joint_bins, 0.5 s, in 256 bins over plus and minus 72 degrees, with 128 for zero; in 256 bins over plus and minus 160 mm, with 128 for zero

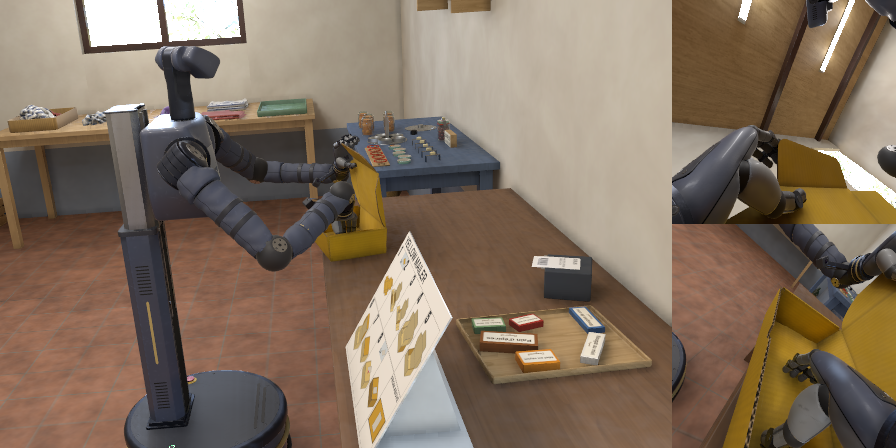R joints 43 21 -50 96 -113 76 145, 480 5 797, 1 1 -100, 5 100 1, 84, tips 15 -2 124, 21 96 125, 4 97 125, -13 97 121, -28 97 106. L joints 34 48 -39 86 9 65 47, 541 170 1042, 40 -91 6, 28 7 -96, 51, tips 21 -14 125, 20 -85 125, 4 -76 125, -12 -76 121, -28 -78 109. Torso joints 630. Base. Camera 386 -2010 1517, 4 95 -31, 100 -6 -6

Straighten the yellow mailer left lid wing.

128 128 128 128 128 128 128 217 128 128 128 128 128 128 128 127 128 128 128 128 128 128 128 132 123 128 119 118 144 117 0 132 96 117 128 147 125 128 138 126 128 131 128 128 130 128 128 128 128 128
